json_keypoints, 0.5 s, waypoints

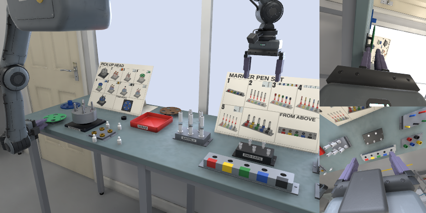R 434 -483 316, 0 0 -100, 0 -100 0, 94. L 100 469 26, 93 38 0, 0 0 100, 16. Base. Camera -445 -729 496, 74 59 -32, 62 -79 -2
{"right": {"points": [434.2, -483.4, 435.7, 434.2, -426.5, 315.7, 434.2, -540.5, 315.7]}, "left": {"points": [-11.3, 424.1, 25.2, 99.8, 469.1, 43.6, 100.0, 469.1, 7.9]}, "base": [0.0, 0.0, 0.000]}

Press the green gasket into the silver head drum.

{"left": {"points": [-9.9, 424.4, 25.4, 101.3, 469.4, 43.7, 101.4, 469.5, 8.0]}, "base": [0.2, 0.0, 0.000]}
